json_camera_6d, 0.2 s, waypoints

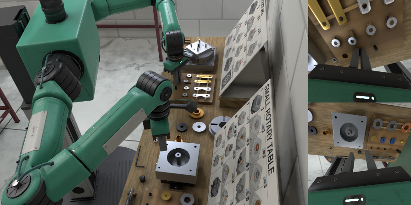R 25 116 918, 12 73 67, 7 67 -74, 30. L 105 -101 1398, 12 73 67, -68 55 -48, 7. Base. Camera 906, -12 -73 -67
{"right": {"position": [0.025, 0.116, 0.918], "rotation": [0.991, -0.134, -0.026, 0.070, 0.665, -0.743], "gripper": 0.030}, "left": {"position": [0.105, -0.101, 1.398], "rotation": [0.726, 0.395, -0.563, -0.677, 0.554, -0.485], "gripper": 0.007}, "base": [0.000, 0.000, 0.000]}

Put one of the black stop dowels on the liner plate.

{"right": {"position": [0.025, 0.116, 0.918], "rotation": [0.990, -0.139, -0.032, 0.070, 0.665, -0.744], "gripper": 0.030}, "left": {"position": [0.106, -0.131, 1.384], "rotation": [0.726, 0.395, -0.563, -0.678, 0.549, -0.489], "gripper": 0.000}, "base": [0.000, 0.000, 0.000]}
